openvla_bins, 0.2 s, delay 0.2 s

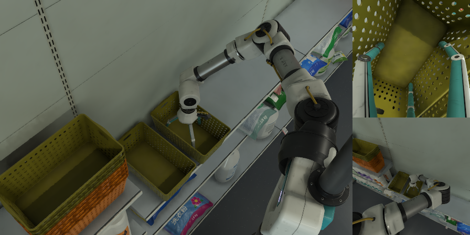R 42 78 1659, -2 56 83, -67 60 -43, 174, tips 0 -92 201, 82 45 200, -82 45 200. Base. Camera 1443, 2 -57 -82

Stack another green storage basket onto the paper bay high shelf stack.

129 123 120 128 128 128 255 128 127 127 128 129 128 128 129 128 128 128 128
